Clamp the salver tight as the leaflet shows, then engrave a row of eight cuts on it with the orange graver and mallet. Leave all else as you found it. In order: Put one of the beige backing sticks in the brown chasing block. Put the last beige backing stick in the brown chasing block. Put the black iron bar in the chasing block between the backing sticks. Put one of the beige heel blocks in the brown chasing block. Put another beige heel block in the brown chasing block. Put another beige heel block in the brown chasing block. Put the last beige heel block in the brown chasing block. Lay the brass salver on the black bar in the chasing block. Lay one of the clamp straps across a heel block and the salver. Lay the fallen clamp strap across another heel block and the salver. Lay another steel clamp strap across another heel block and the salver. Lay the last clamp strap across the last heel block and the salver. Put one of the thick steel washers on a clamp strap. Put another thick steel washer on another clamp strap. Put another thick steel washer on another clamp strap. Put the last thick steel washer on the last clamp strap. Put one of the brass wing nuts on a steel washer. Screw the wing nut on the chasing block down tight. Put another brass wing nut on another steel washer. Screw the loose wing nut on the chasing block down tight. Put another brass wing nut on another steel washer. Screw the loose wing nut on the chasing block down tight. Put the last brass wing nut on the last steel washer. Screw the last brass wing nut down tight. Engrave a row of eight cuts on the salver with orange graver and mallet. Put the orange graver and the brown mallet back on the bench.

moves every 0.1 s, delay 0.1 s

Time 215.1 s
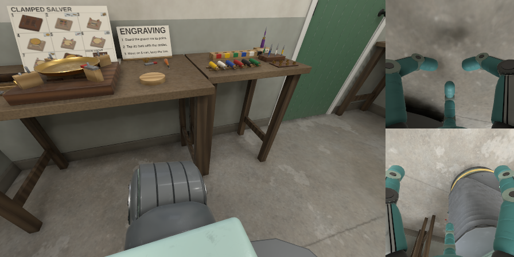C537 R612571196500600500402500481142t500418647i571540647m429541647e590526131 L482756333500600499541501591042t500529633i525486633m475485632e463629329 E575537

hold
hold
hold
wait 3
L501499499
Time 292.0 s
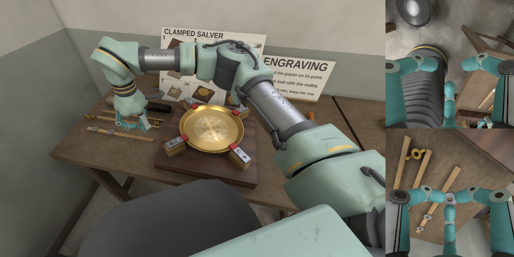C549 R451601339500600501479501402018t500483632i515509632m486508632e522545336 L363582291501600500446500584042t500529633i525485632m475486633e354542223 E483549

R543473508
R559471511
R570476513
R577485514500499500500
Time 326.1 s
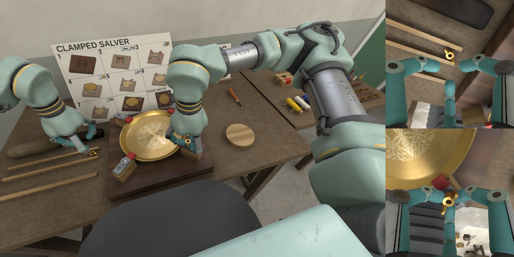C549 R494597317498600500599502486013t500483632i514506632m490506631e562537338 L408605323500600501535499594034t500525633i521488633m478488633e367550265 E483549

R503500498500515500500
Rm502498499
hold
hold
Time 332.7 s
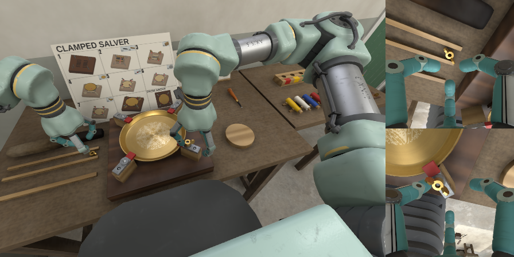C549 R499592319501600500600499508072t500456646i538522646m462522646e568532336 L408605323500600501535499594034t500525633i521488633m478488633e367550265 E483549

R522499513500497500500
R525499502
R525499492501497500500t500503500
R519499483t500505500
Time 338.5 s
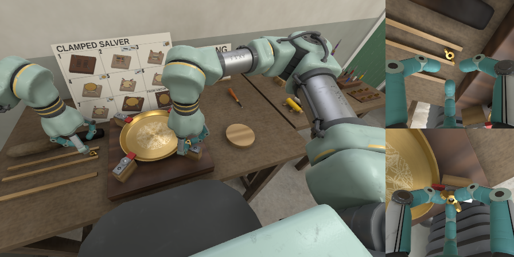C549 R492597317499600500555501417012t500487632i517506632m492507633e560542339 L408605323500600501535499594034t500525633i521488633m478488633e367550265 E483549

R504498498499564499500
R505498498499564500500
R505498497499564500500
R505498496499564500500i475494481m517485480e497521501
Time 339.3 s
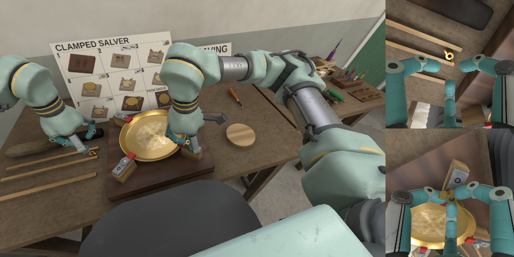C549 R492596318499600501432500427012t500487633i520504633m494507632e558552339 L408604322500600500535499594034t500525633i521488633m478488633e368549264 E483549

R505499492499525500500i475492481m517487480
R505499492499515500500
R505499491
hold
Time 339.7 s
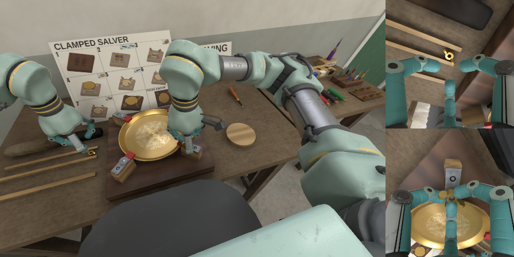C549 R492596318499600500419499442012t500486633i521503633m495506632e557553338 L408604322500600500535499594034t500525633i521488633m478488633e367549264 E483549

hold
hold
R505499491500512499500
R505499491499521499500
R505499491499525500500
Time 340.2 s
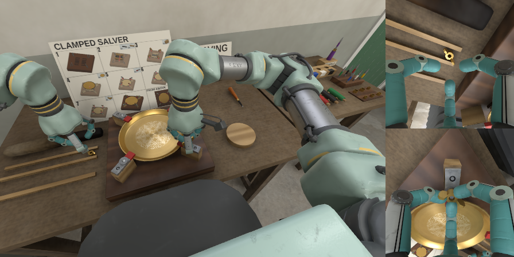C549 R492596318499600500416500446012t500486633i521503633m495506632e557554338 L408604322500600500535499594034t500525633i521488633m478488633e367549264 E483549

R505499490499522500500
R505499490500515500500
hold
hold
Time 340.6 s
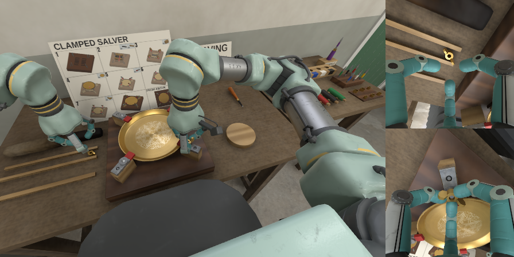C549 R492596318499600500407499464012t500486633i522503633m496506631e557555338 L408604322500600500535500594034t500525633i521488633m478488633e367549263 E483549

hold
hold
Rt500508494i485495492m508493492 L501502497499500500500
R504498489500501499500t500499500i499500500m501500500 L501507496498500499500
R505492489500493499500t500498500i501501500m499501500 L501511496498499498500
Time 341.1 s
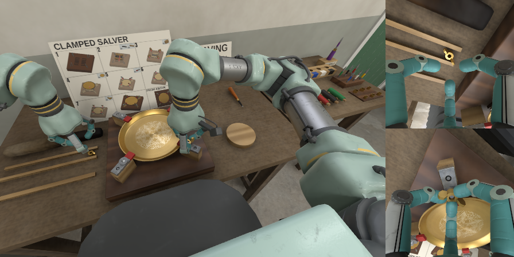C549 R492595318499600500406499465013t500486633i522502633m496506631e557555338 L408605322501600499535500594034t500525633i521488633m478488633e367549264 E483549

R505486489500484499500t500497500i502502500m497502500 L501512496498499497500
R506480489500475499500t500496500i503503500m496502500 L501512496498499497500
R511475492500472499500t500493499i505506500m489506500 L502511496497500497500
R527473497500480499500t500490497i504509500m485507501 L502511497497500498500
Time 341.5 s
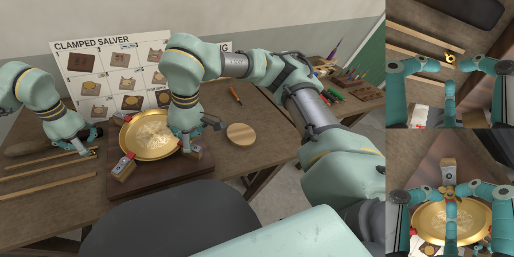C549 R493591318499600500418499443023t500480635i525505633m492508631e557550338 L409609321504600497534502594034t500525633i521488633m478488633e367552264 E483549

R545472504500492499500t500491497i500507500m487505501 L502511497497500498500
R560476513500502500500t500496498i497504499m491502501 L502508498
R569483518500507500500t500501500i496501500
R575489519499509500500i497501500
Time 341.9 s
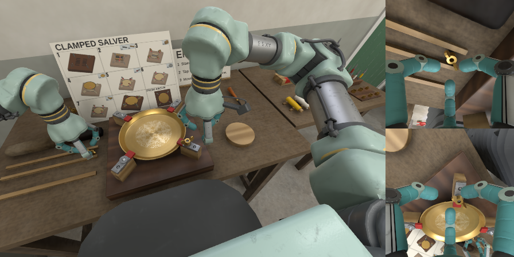C549 R509583321499600500420500440037t500473632i524512633m478513632e575544336 L408613321506600494534504594034t500525633i521488633m478488633e367555266 E483549

R577492519500510500500
R578494518500510499500
R578494517500510499500
R577494518500510499500
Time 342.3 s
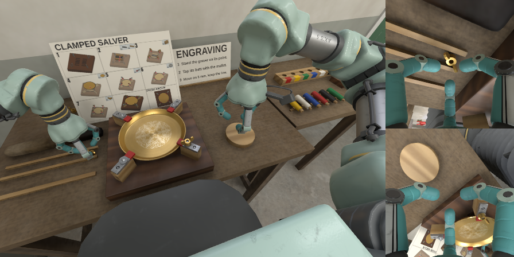C549 R534581328499600500414499449036t500474632i523513633m478513632e601543322 L408613321506600494534504594034t500525633i521488633m478488633e367555265 E483549

R577494518500510500500
R577494519500510499500
R575495517500510499500
R563495515501508499500
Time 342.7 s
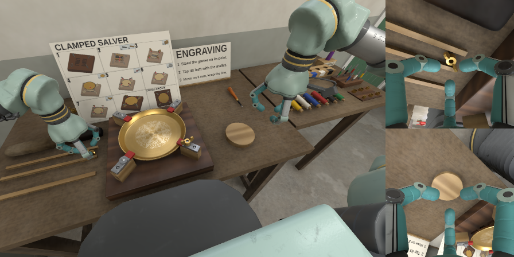C549 R560580335499600499409499459036t500474632i523513633m478513632e619543304 L408613321506600494534504594034t500525633i521488633m478488633e367555265 E483549

R549496511501506499500
R529497506501504499500
R514498503
hold
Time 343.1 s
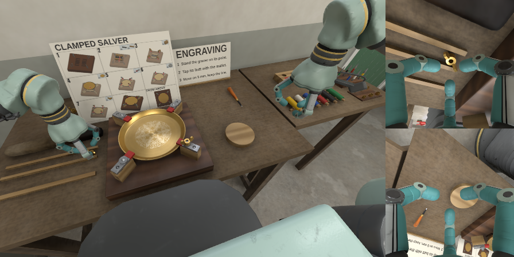C549 R572579338499600500407499465036t500474632i523513633m478513632e624544297 L408613322506600494534504594034t500525633i521488633m478488633e367555266 E483549

hold
R500498499500500500500
hold
hold
hold
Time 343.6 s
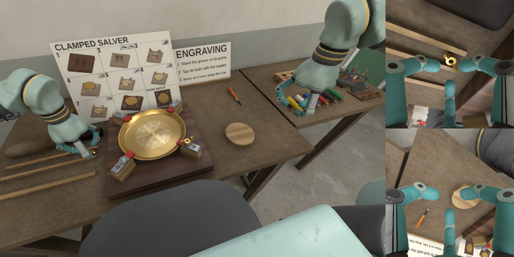C549 R573579338499600500406499465036t500474632i523513633m478513632e625544297 L408613322506600494534504594034t500525633i521488633m478488633e367555266 E483549

R499499498
R498498498 L498499499
hold
hold
hold
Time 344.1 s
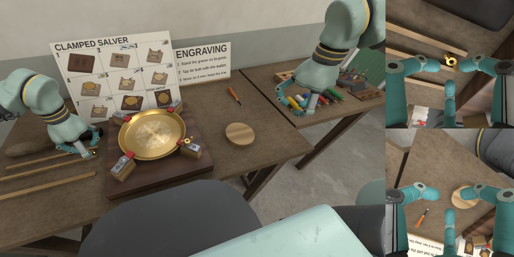C549 R573579338499600500406499465036t500474632i523513633m478513632e625544297 L408613322506600494534504594034t500525633i521488633m478488633e367555265 E483549

hold
L500504500
L500509501
L500512501501500499500
L499511501
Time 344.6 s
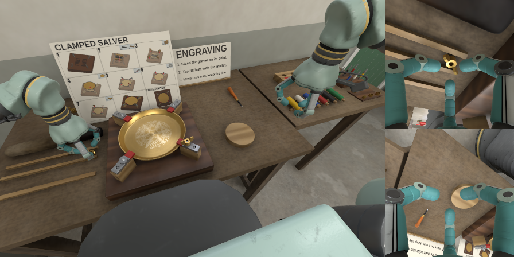C549 R572579338499600500406499465036t500474632i523513633m478513632e625544297 L408615322506600494534504594034t500525633i521488633m478488633e367556266 E483549

hold
hold
L500500499
hold
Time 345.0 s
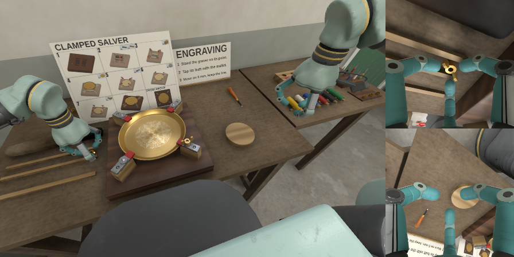C549 R572579338499600500406499465036t500474632i523513633m478513632e625544297 L408617322507600495534503594034t500525633i521488633m478488633e367557265 E483549

hold
Lt500495500i496502500m505502500
hold
Li496502500m505502500
Lt500501499i499501499m501501499
Lt500499499i496502498m503502498
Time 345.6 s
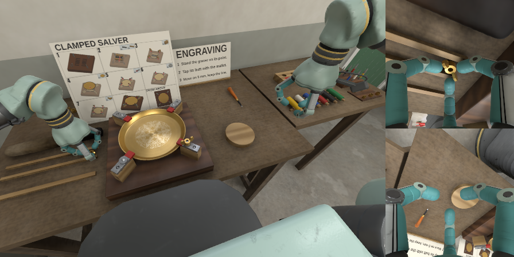C549 R572579338499600500406499465036t500474632i523513633m478513632e625544297 L408617322507600495534503594024t500520633i518490632m483490633e367557265 E483549

Lt500501500i499500500m501501500
Lt500498499i497502499m503502499
Lt500498500i500500501m500500501
Li499501500m501501500
Lt500499501i501499501m499500501
hold
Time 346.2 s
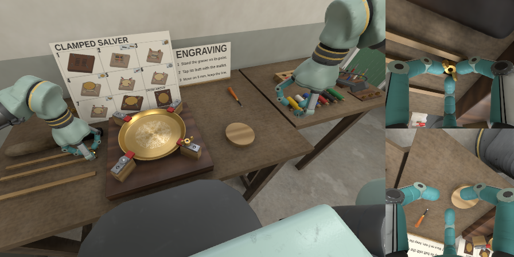C549 R573579338499600500406499465036t500474632i523513633m478513632e625544297 L408617322507600495534503594021t500519633i516491632m484491632e367557265 E483549

L499500499
hold
L499501498
hold
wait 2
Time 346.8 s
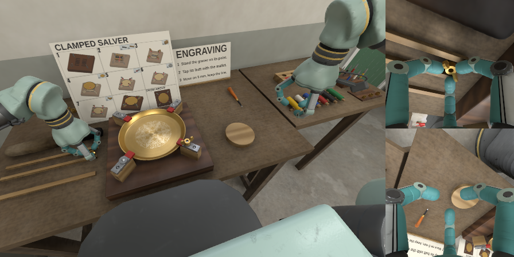C549 R572579338499600500406499465036t500474632i523513633m478513632e625544297 L408617322507600495534503594021t500519632i516491632m484491633e367558265 E483549

Lt500496500i497502500m504502500
L500500499t500495500i496503500
Lm505502500
Lt500501500i496503500m505502500
Li495503500m499500500
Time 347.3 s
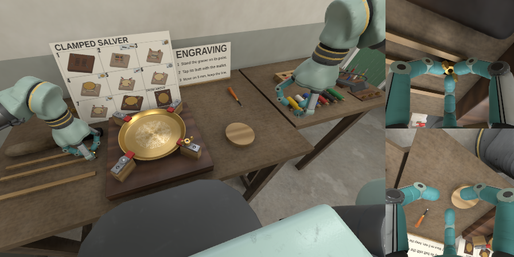C549 R572579338499600500406499465036t500474632i523513633m478513632e624544297 L408617322507600495534503594014t500515633i513492633m488492633e367558265 E483549

hold
Lt500499500i499501499m502502499
Lt500497499i497502497m506503497
Lt500496498i496503496m507504496
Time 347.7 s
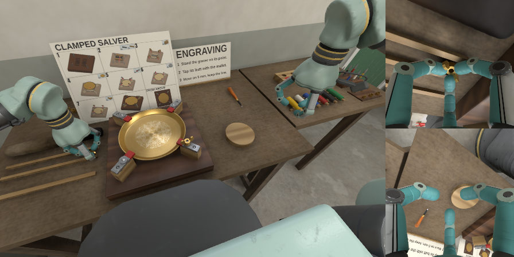C549 R572579338499600500406499465036t500474632i523513633m478513632e625544297 L408618322507600495534503594013t500516632i511493633m488493633e367558265 E483549

Lm505503497
Lt500496498i496504496m506504496
Lt500495498i495504496
Lt500495497i494505495m507505495
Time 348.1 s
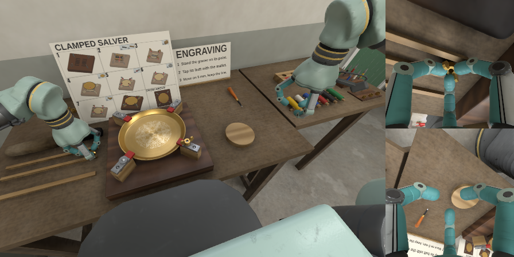C549 R572579338499600500406499465036t500474632i523513633m478513632e624544297 L408618322507600495534503594012t500516632i511493632m489493633e367558265 E483549

hold
hold
L499498499
L499497499
L499495499
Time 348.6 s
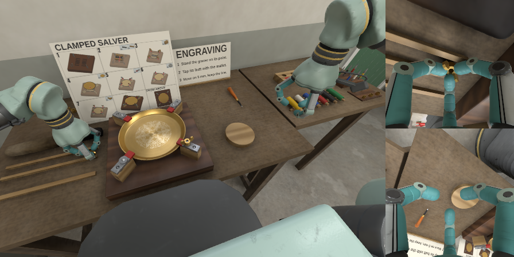C549 R572579338499600500406499465036t500474632i523513633m478513632e625544297 L408617322507600495534503594012t500516632i511493632m489493633e367558265 E483549

L500494499
hold
hold
hold
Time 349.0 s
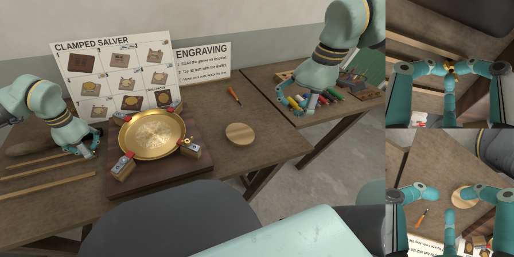C549 R572579338499600500406499465036t500474632i523513633m478513632e625544297 L408616322507600495534503594012t500516633i511494632m489493633e367557265 E483549

hold
L499494498503500498500t500494497i495505496m507506495
L499489496505499496500
L498488490506493496500
L498490482504485497500
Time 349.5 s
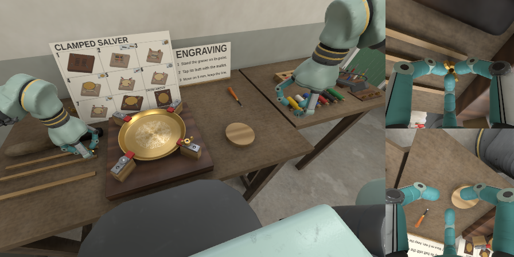C549 R572579338499600500406499465036t500474632i523513633m478513632e625544297 L408614321510600499532498595012t500517633i511494632m490494633e365557262 E483549

L497494474502476499500
L496496467501469499500
L497498463500465500500
L496499462500464500500t500493495m505506495
